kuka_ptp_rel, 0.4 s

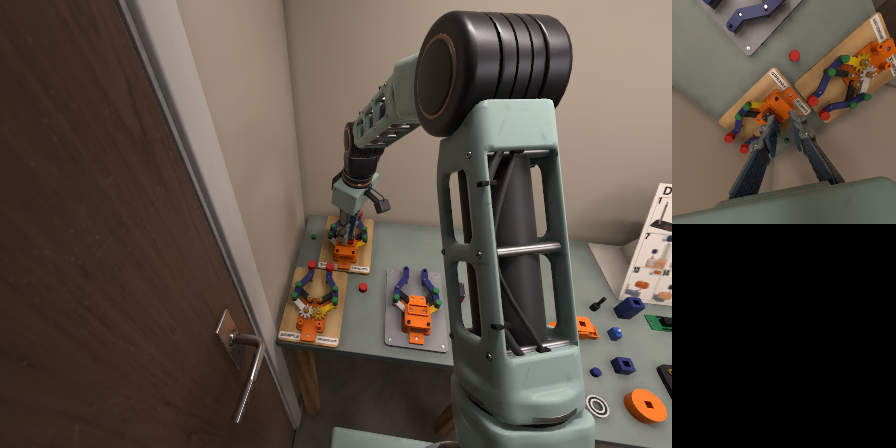R joints -14 41 7 94 0 41 -46, 546 197 926, 4 10 -99, -90 43 0, 23. Torso joints 401. Base. Camera -1 146 1537, 68 10 -73, 14 -99 0

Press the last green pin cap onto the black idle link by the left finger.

PTP_REL {A1 -0.18, A2 9.25, A3 4.66, A4 -16.64, A5 -2.89, A6 8.47, A7 -11.07}
GRIP(22.6)
